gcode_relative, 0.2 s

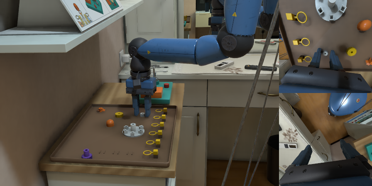R 334 -391 157, 0 0 -100, 0 100 0, 94. L 432 183 20, 0 0 -100, 98 18 0, 30. Base. Camera -92 1110 481, 47 -81 -34, -87 -48 -5

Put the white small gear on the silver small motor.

T2 G91 G1 X0.2 Y-0.1 Z-1.3 A0.0 B0.0 C0.0 S0.5
